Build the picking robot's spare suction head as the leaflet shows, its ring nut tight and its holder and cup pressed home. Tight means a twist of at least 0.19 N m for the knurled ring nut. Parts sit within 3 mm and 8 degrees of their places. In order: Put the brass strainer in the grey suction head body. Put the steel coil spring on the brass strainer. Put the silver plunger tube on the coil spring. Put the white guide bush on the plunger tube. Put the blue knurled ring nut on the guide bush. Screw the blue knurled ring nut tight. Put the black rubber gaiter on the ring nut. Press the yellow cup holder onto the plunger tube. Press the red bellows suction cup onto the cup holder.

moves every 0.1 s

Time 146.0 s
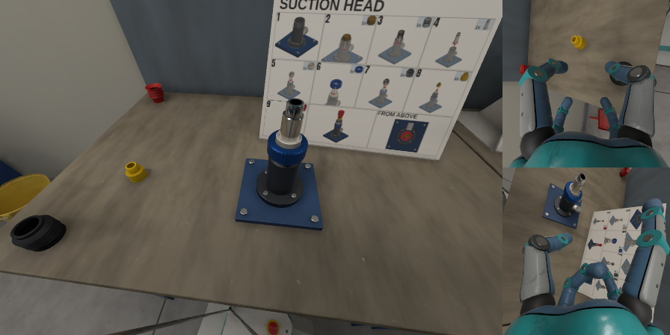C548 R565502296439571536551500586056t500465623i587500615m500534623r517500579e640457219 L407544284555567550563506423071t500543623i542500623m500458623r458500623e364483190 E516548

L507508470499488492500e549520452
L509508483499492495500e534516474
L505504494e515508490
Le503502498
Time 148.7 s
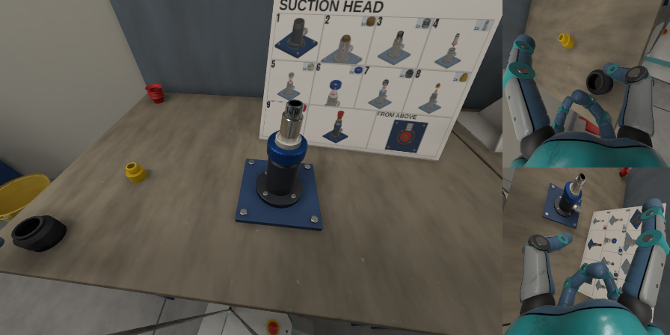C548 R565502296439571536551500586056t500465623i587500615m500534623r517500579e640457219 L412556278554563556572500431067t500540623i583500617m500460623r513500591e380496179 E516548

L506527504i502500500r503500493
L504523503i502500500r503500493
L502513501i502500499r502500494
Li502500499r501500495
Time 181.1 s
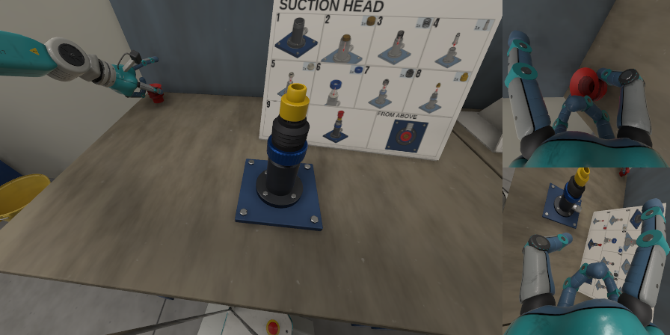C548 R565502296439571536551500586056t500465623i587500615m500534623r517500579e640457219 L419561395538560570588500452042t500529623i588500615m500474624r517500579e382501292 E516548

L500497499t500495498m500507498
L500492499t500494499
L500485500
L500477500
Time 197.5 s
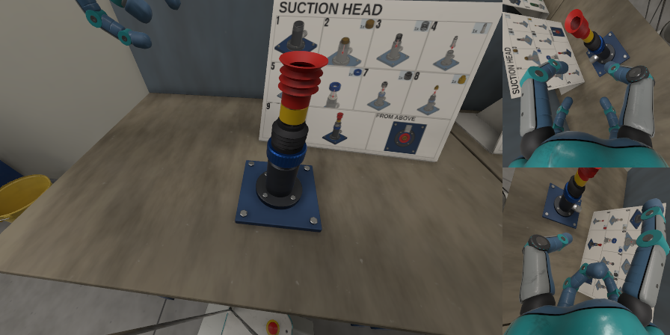C548 R565503296439571536551500586056t500465623i587500615m500534623r517500579e640457219 L474503312571571499499500400070t500542623i541500623m500459623r459500623e368468290 E516548

hold
hold
hold
hold
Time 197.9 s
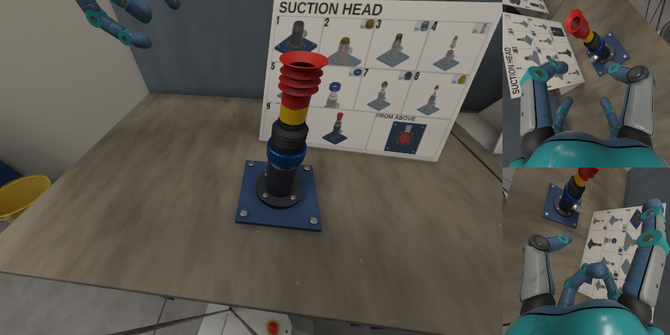C548 R565503296439571536551500586056t500465623i587500615m500534623r517500579e640457219 L474503312571571499499500400070t500542623i541500623m500459623r459500623e368468290 E516548

done
